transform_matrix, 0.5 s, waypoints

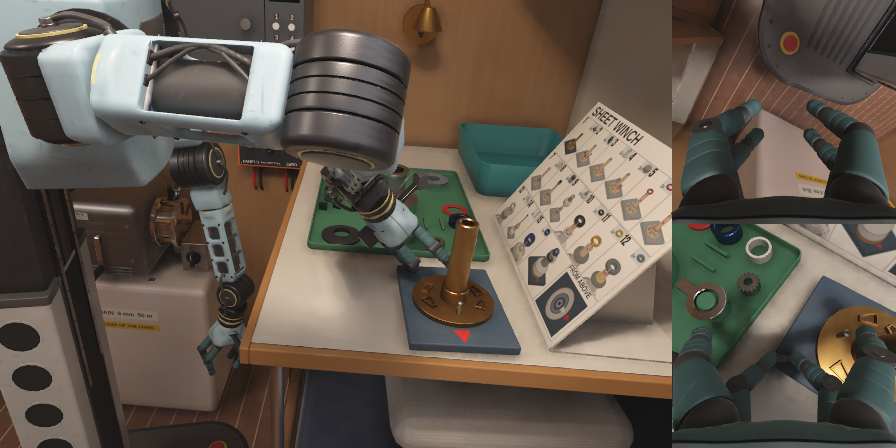R 509 -74 927, 59 22 -78, 36 -93 0, 112, tips 19 -80 124, 19 80 124, -19 14 133, -19 -15 133. L 159 202 463, -20 2 -98, -90 -40 18, 46, tips 19 31 131, 19 -31 131, -19 -31 131, -19 31 131. Base. Camera 228 -750 1358, 18 86 -47, 98 -18 5
right matrix: 0.727 0.355 0.588 0.509 0.276 -0.935 0.223 -0.074 0.629 0.000 -0.777 0.927; gripper: 0.112; thumb: 0.019 -0.080 0.124; index: 0.019 0.080 0.124; middle: -0.019 0.014 0.133; ring: -0.019 -0.015 0.133
left matrix: 0.385 -0.901 -0.200 0.159 -0.918 -0.397 0.021 0.202 -0.098 0.175 -0.980 0.463; gripper: 0.046; thumb: 0.019 0.031 0.131; index: 0.019 -0.031 0.131; middle: -0.019 -0.031 0.131; ring: -0.019 0.031 0.131
base: 0.000 0.000 0.000

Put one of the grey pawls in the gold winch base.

right matrix: 0.728 0.350 0.590 0.510 0.272 -0.937 0.221 -0.078 0.630 -0.001 -0.777 1.022; middle: -0.019 0.004 0.129; ring: -0.019 -0.006 0.130
left matrix: 0.385 -0.901 -0.200 0.159 -0.918 -0.397 0.020 0.202 -0.097 0.176 -0.980 0.463; gripper: 0.047; index: 0.019 -0.031 0.132; middle: -0.019 -0.031 0.132; ring: -0.019 0.032 0.132
